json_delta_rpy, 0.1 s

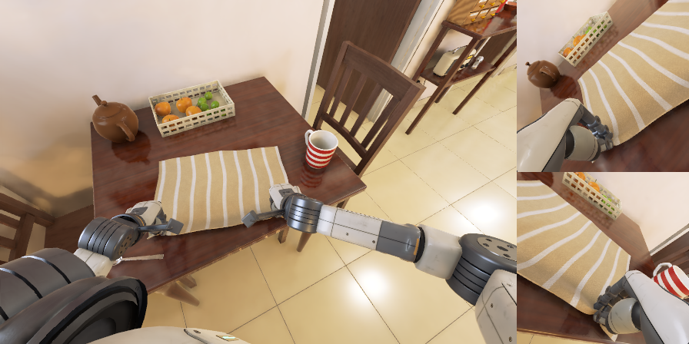R 397 68 29, 1 1 -100, 87 49 1, 0, tips 15 40 125, 22 54 127, 3 53 126, -13 47 121, -28 49 109. L 245 341 36, -4 0 -100, -88 -47 3, 0, tips 16 -40 125, 22 -52 126, 7 -52 126, -13 -46 122, -28 -49 110. Camera 110 24 596, 57 20 -80, 33 -95 0

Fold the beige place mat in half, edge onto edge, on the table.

{"right": {"position": {"x": -12.3, "y": -6.3, "z": 13.0}, "rotation": {"roll": 0.0, "pitch": 0.1, "yaw": -2.6}}, "left": {"position": {"x": 0.8, "y": -0.4, "z": 11.6}, "rotation": {"roll": -1.4, "pitch": 2.6, "yaw": -2.1}}}
